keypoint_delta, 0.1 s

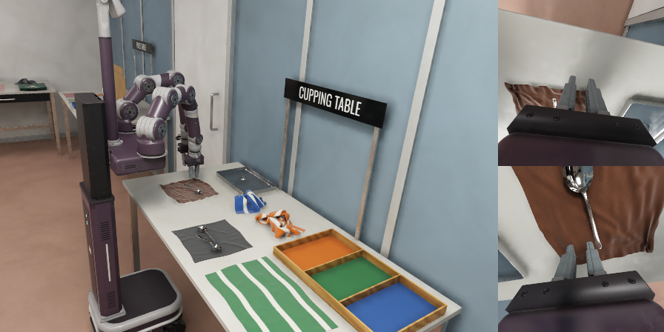R -260 821 1936, -5 100 8, -86 0 -52, 23. L -319 803 2075, 0 100 0, 85 0 53, 22. Base. Camera 885, 2 36 93, 100 -6 0

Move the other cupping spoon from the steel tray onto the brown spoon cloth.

R530498505505501496500501507 L500500500500500500500500500 B500500500
